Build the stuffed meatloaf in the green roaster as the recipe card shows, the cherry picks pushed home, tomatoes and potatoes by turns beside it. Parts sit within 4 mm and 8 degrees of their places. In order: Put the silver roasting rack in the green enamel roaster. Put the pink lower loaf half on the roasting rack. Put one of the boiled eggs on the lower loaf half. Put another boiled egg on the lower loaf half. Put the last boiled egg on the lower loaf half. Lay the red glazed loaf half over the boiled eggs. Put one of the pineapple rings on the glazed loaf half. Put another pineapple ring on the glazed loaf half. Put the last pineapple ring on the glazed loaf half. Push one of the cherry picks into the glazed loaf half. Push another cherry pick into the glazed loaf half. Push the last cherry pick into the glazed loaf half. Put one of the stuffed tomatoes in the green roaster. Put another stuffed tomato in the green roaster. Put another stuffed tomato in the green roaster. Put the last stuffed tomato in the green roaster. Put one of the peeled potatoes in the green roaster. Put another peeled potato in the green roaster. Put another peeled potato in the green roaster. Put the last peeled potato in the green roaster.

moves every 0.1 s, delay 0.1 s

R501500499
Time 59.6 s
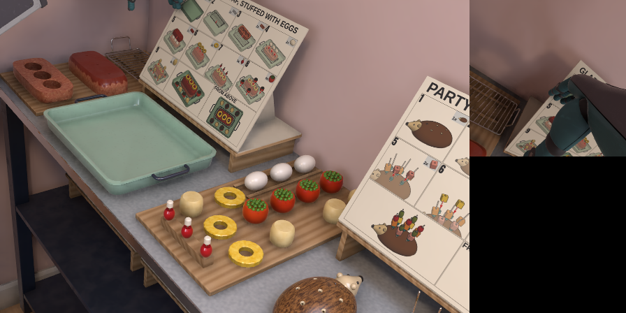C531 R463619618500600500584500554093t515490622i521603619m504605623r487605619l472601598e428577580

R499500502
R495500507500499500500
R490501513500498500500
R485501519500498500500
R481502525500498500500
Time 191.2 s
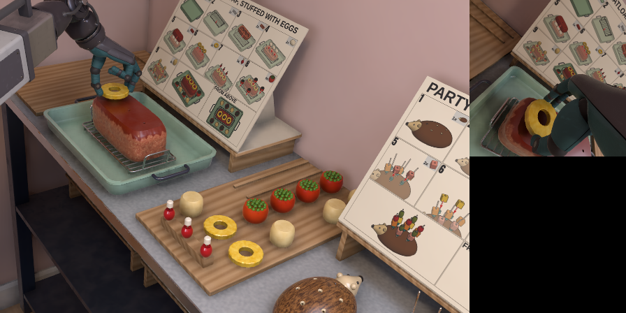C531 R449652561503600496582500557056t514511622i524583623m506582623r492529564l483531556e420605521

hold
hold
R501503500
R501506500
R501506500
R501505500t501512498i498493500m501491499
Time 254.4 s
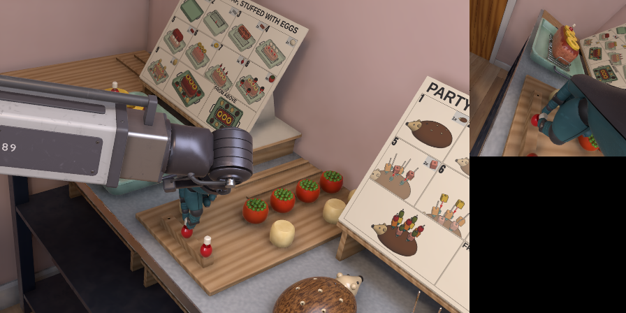C531 R500665464500600500466500594000t515538621i517559622m507533578r492529570l484530560e489611434

R500496500
R500495500m500500497r500500497l500501498
R501494500
R501493500
R501492501m500501498r500501498
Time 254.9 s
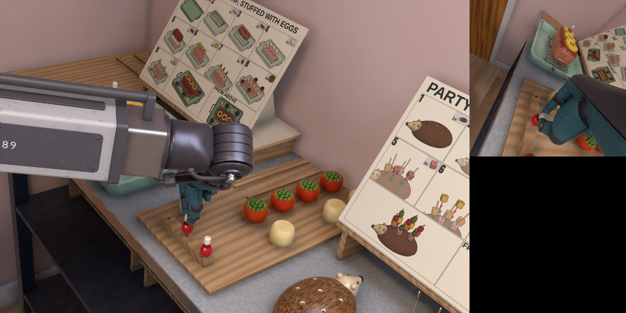C531 R500662464500600500466500594000t515538621i517559622m507532573r492528566l483531557e488609434

R501492501
R501493500
hold
hold
hold
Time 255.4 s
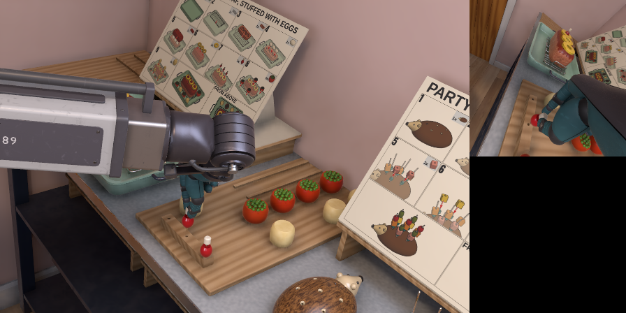C531 R500658464500600500466500594000t515538621i517559622m507533570r492529564l483531556e488606434

R501494503
R500488506500501500500
R499482511500502500500
R498478515500503500500
R496476523500504501500
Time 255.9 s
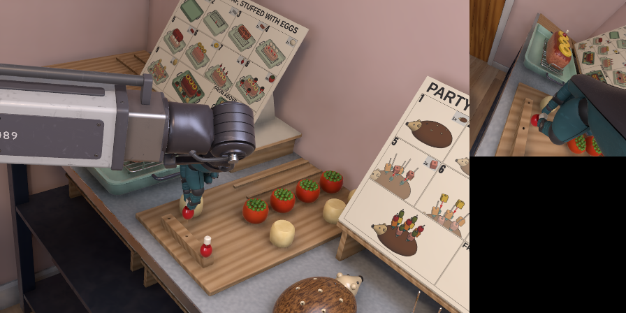C531 R499654466500600500467500594000t515538621i517559622m507533570r492529564l483531556e488602436

R494476531500505501500
R492482537500506500500
R491488540501506500500
R491490541501506500500
R490490542501506500500
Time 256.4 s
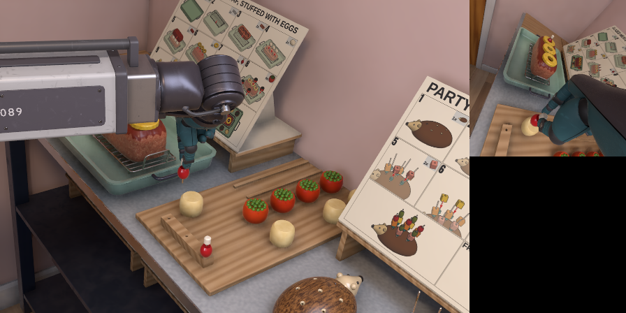C531 R495643483500600499476501597000t515538621i517559622m507533570r492529564l483531556e482594448

R489491541501506500500t504517493r500500498
R488492540501506500500
R487493541501506500500
R485493541501506500500
R483494541501505500500
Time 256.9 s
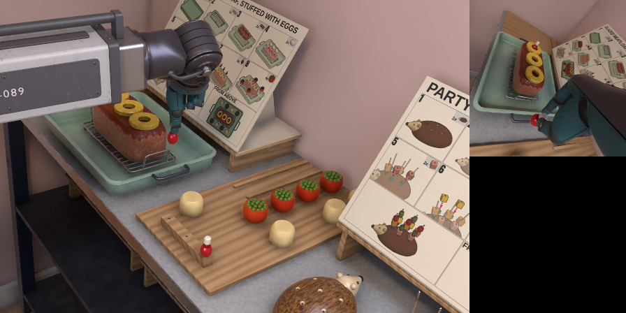C531 R487638504500600499487501599000t516538622i517559622m507533570r492529564l483531556e474590465

R482496540501503500500
R482497540501502500500
R481498539
R480499537501501500500
R479500534
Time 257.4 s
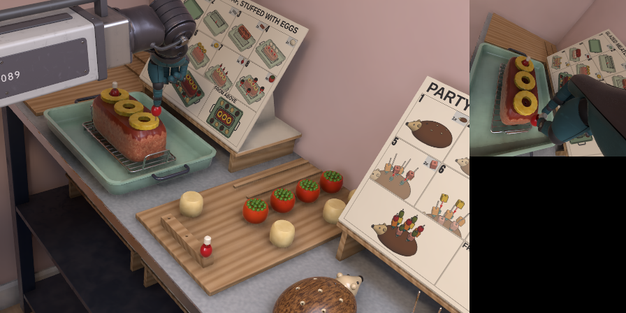C531 R478636524500600499493501600000t517538622i517559622m507533570r492529564l483531556e464588482

R480500532501501500500
R481500529
R483502526501501500500
R486503523
R489507518
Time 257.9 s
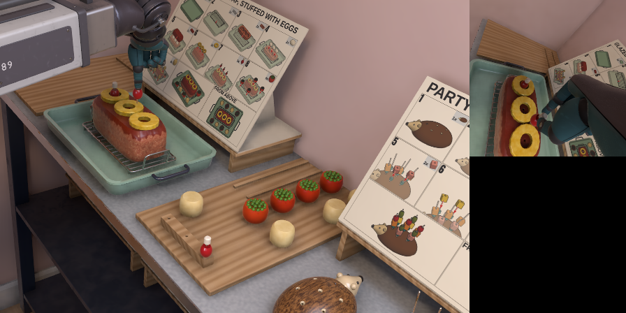C531 R465636542500600500494500600000t517538622i517559622m507533570r492529564l483531556e454588495

R492511513
R495512508
R498511504
R499509502
R500507501
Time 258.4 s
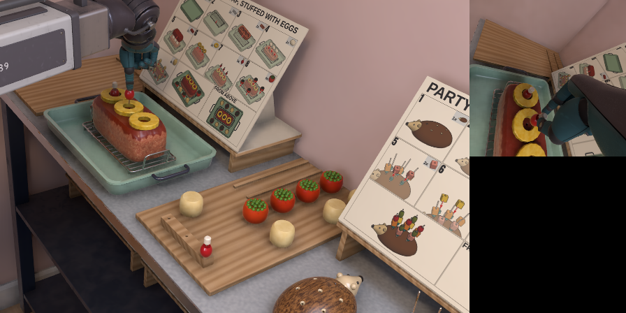C531 R460641549500600500495500600000t517538622i517559622m507533570r492529564l483531556e451592501

R501504500
hold
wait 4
R502499499
hold
hold
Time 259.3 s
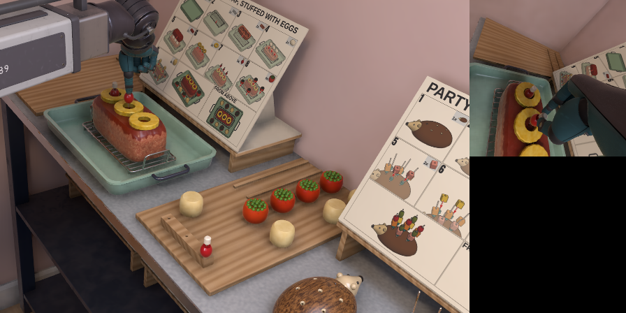C531 R460643549500600500494500600000t517538622i517559622m507533570r492529564l483531556e451594501

R501500499
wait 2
R502501499
R502502499
R502502499
R501502499
R501502499
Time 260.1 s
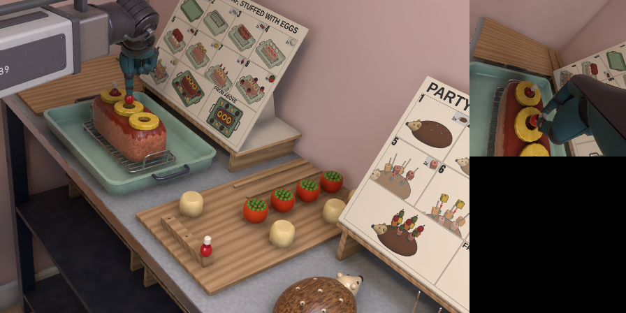C531 R460644549500600500494500600000t517538622i517559622m507533570r492529564l483531556e451594501

R502502499
R502503499
R501503499
R501502499
R501502499
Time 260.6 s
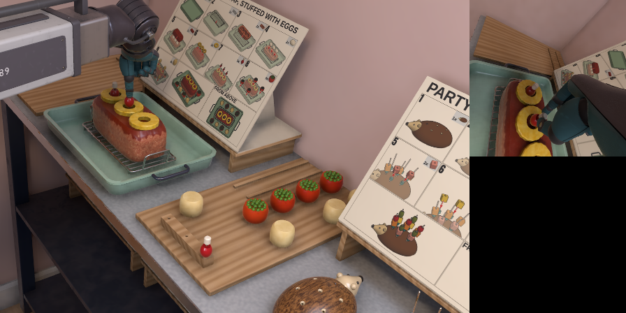C531 R460646549500600500494500600000t517538622i517559622m507533570r492529564l483531556e451596501

hold
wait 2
R501501500
R501503500
R501503500
R502503500
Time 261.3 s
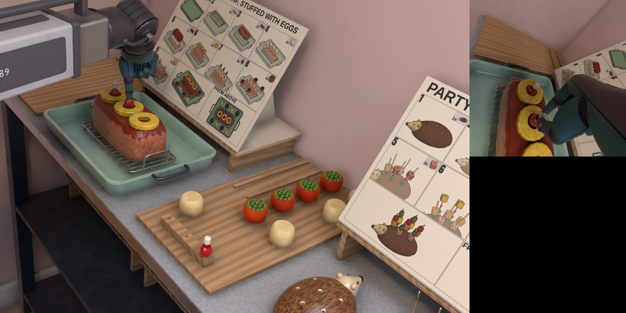C531 R460647549500600500494500600000t517538622i517559622m507533570r492529564l483531556e451597501

R502503499
R501503499
R501503499
R501502499
R501502499
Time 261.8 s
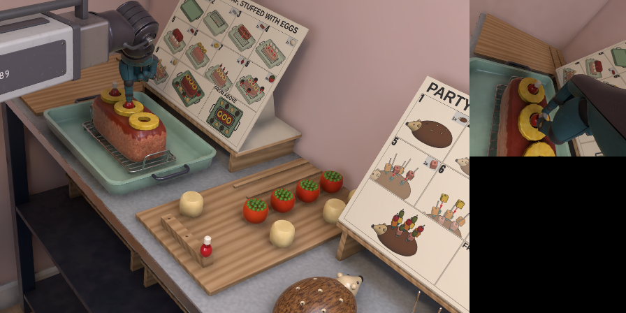C531 R460648549500600500494500600000t517538622i517559622m507533570r492529564l483531556e451598501

R501503499
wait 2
R501501499t502512495i501489497
Rt501509497i500492498
R501500498t501507498i500494499
R501499498t501506498i500496499m500500501r499501500l501500502
R502498499t501505498i500496499m500500502l501500503
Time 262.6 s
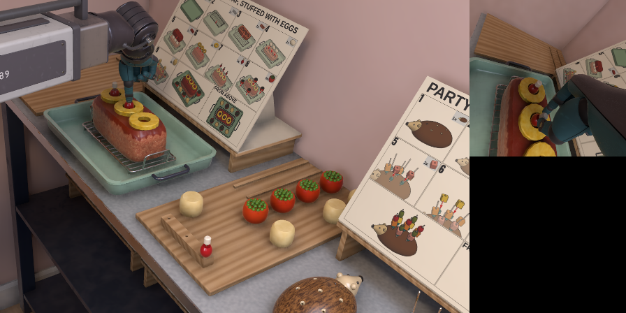C531 R460648549500600500494500600000t516538622i516560622m507533570r492529564l483531556e451598500

Rt501504499i500497500m500500504r499501502l500500504
R501497499t501503499m500500504r500500502l500500505
R501496499i500498499m500501505r500500503l500500505
R501496500m500501504r500500502l501500504
R502497500t500503499m500501503r500500502l501500503
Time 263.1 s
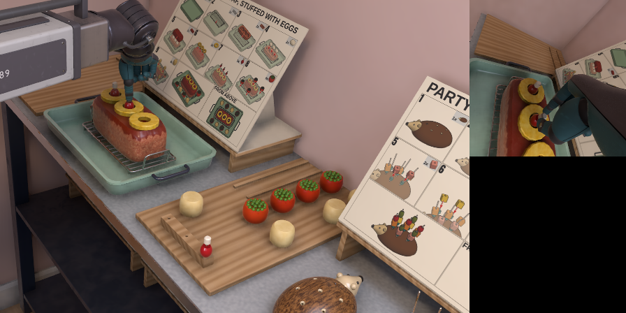C531 R460648548500600500494500600000t516537622i516561622m507533576r492529569l483531561e451597500

Rm500500503l500500503
Rm500500502r500500501
hold
Rm500501501l501501502
hold
R501498499t500501500i500499500m500499500l500500501
R501496499t500499500i500501500m500499499l500499499
R501493500
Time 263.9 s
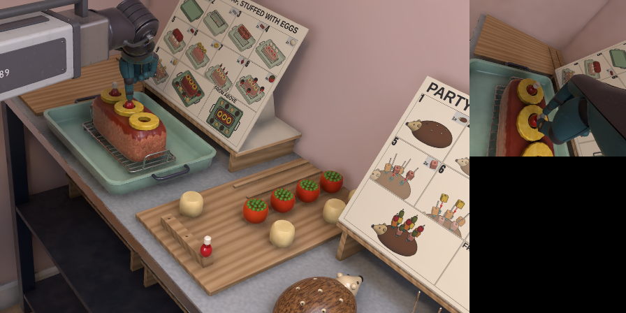C531 R460647548500600500494500600000t516537622i516560622m507534580r492530572l483531564e451597500

R501492500t500497500i500503500m500501501r500500501l500500501
R501490500t499493500i499505501m500502504r500501503l500501502
R502490499t499491500i499507501m500502506l500501505
R502493499r499501504l500501505
Rm499501503l500501502
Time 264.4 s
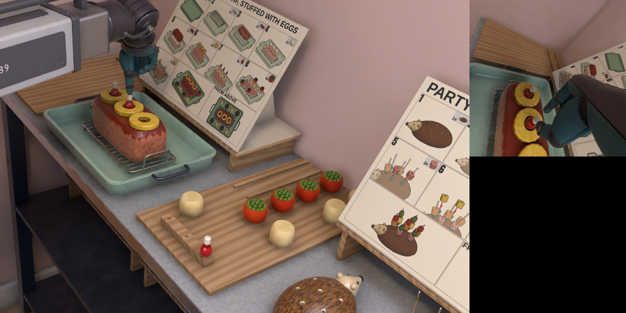C531 R460643549500600500494500600003t516532622i515564623m507535582r492530574l482531565e451593501

Rr499501502l500501502
Rm500501501l500501502
R502500499
R505498493
R510496486
R515495479
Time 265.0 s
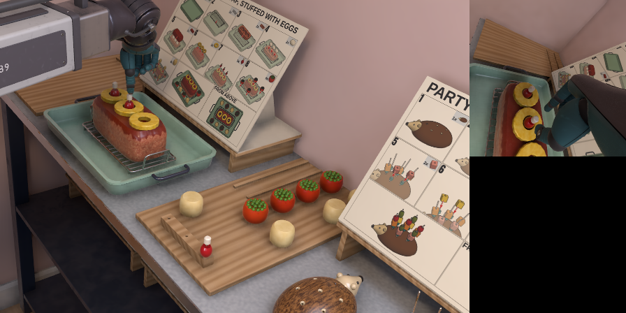C531 R461642548500600500494500600011t515527622i515568623m506536586r491532578l482532570e451592500

R519495474
R524496467
R527497461
R529499458
R529501457
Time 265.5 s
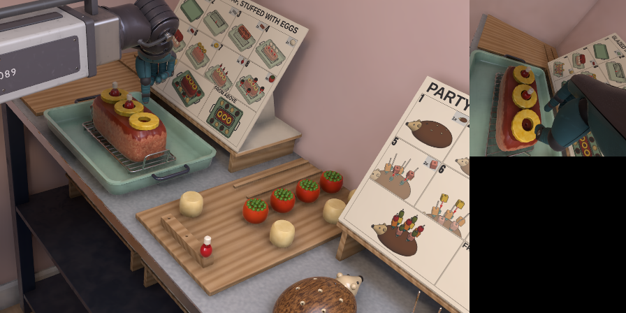C531 R472639533500600501494499600011t515527622i515568623m507536586r491532578l482532570e460591487

R528504457
R527505458
R526505457
R525505457
R524506456
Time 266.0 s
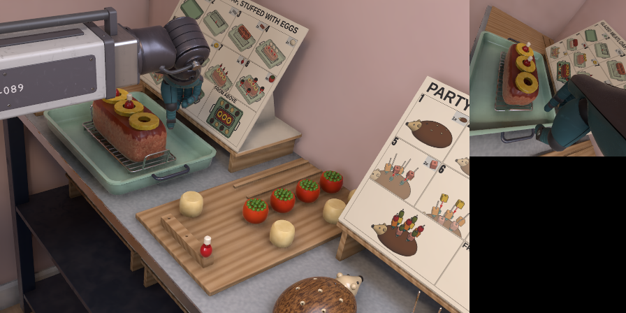C531 R487641511500600501494499600011t515527622i515568623m507536586r491532578l482532570e471592469

R522507455
R520507453
R518507452
R516506452
R515506452499499500500
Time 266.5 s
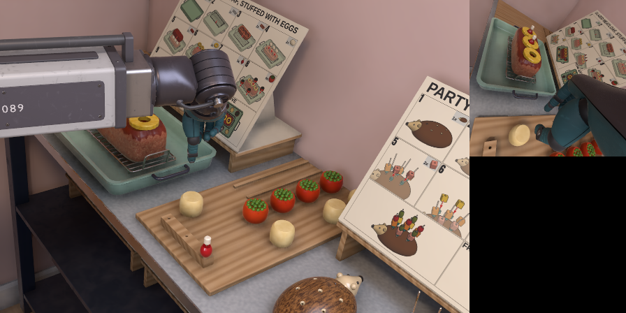C531 R498644489500600501494499600011t515527622i515568623m507536586r491532578l482532570e481595449

R514506452
R512508454
R511510458
R510512463
R507517471
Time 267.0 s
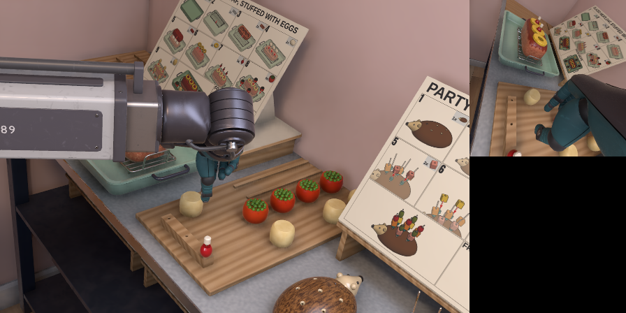C531 R506648462500600501494499600011t515527622i515568623m507536586r491532578l482532570e487598430

R504522479
R502522488
R502520495
R502515498
R501510500
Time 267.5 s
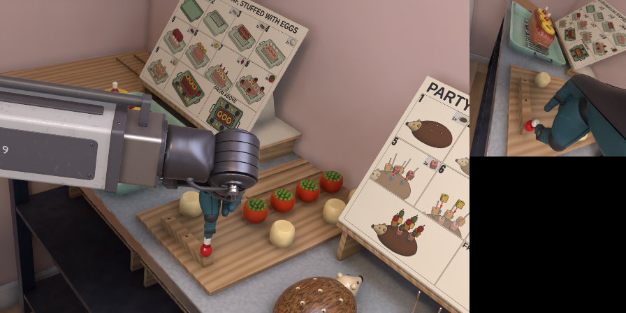C531 R508658452500600501494499600011t515527622i515568623m507536586r491532578l482532570e489606422

R501505500
hold
hold
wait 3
R500501501
hold
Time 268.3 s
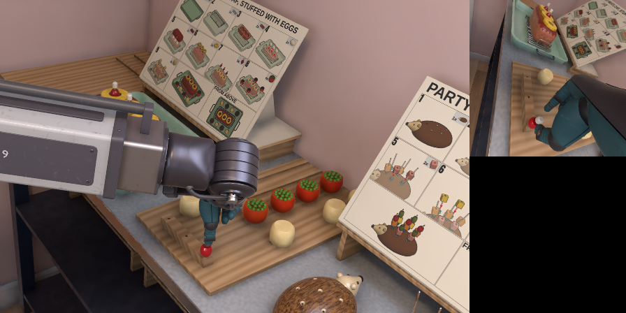C531 R508661452500600500494500600011t515527622i515568623m507536586r491532578l482532570e489608422

hold
R501500501
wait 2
R501503499
R502506499
R502507499
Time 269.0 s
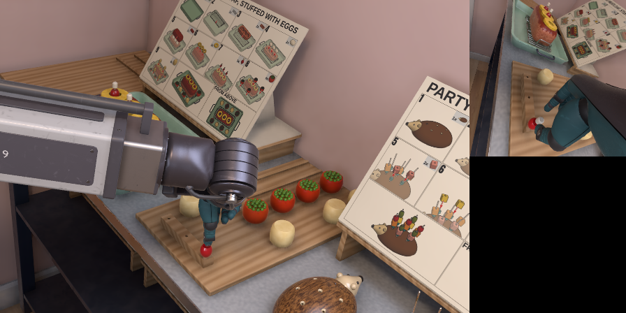C531 R508661452500600500494500600011t515527622i515568623m507536586r491532578l482532570e489608422

R502506500
R501505500
R501504500
R501503500
R501502500
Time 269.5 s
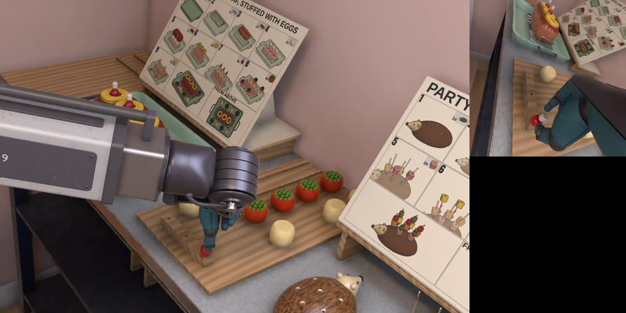C531 R509664452500600500494500600011t515527622i515568623m507536586r491532578l482532570e490611422

hold
R501501500
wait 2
Rt500502500i500497500
Rt500505500i501494499
Ri501494499
